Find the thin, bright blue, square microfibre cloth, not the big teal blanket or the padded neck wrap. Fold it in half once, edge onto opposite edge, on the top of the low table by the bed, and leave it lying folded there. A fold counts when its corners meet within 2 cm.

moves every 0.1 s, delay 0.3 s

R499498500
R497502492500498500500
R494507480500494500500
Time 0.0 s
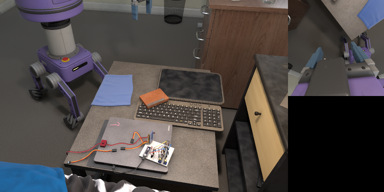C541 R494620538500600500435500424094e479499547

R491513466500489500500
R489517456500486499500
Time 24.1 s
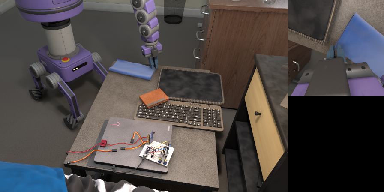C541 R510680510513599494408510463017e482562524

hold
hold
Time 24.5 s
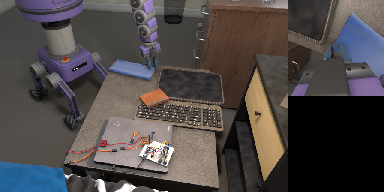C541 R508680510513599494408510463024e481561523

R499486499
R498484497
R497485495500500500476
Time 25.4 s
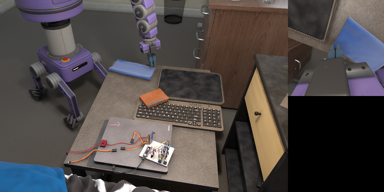C541 R508674508514599494408511463002e482555522

R504510502
R502509502
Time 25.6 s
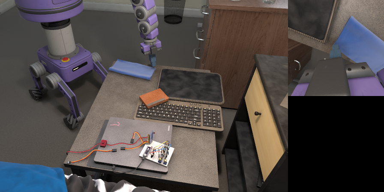C541 R509677509513599495408510463000e482557523

R501504500
hold
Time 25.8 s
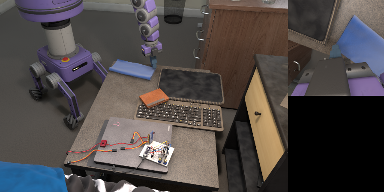C541 R510679509513599495408510463000e482561524

hold
hold
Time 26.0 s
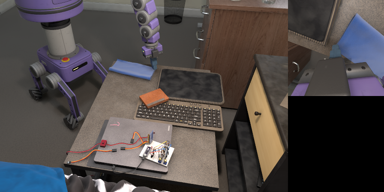C541 R511682510513599495408510463000e482564524

R500491500
R499482500
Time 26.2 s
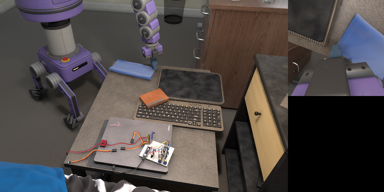C541 R511682510513599495408510463000e482564524

R498473501
R495468503501500501540
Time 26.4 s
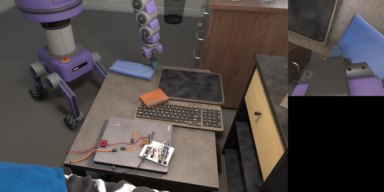C541 R511682510513599495408510463000e482564524

R489462507502500502540
R480461511502500505540
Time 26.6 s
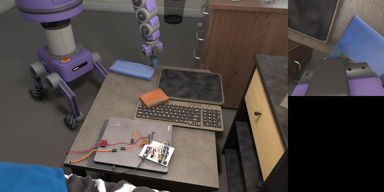C541 R511677510514599494408511463000e482560524

R476462515502500506540
R473465520503500507540
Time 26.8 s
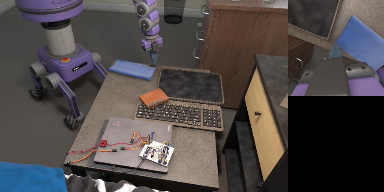C541 R510670511513599495408511462005e483553524

R475471518503500507540
R480477513502500505540
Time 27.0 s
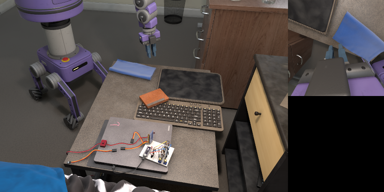C541 R505662513510599496408508462023e482543524

R483484510501500505540
R488487507501500504540
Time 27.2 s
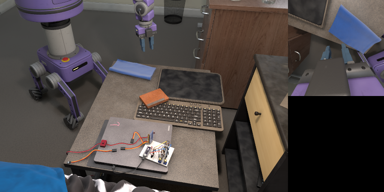C541 R500654518506600498407505463041e481535524

R493492503
hold
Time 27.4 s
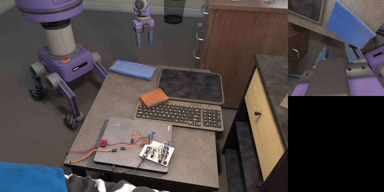C541 R496651520503600499407503463059e480529525

hold
hold
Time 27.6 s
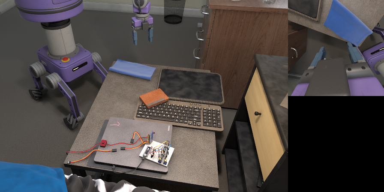C541 R494648522501600500407501462077e480527525

hold
hold
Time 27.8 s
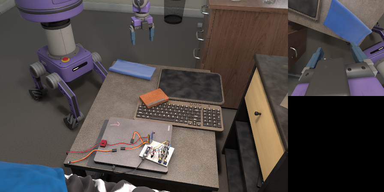C541 R494648522501600500407501463094e480526525

hold
hold
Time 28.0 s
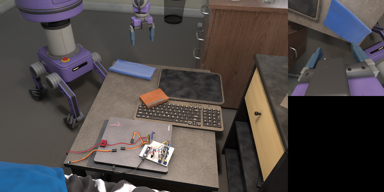C541 R494648522501600500407501463094e480526525

hold
hold
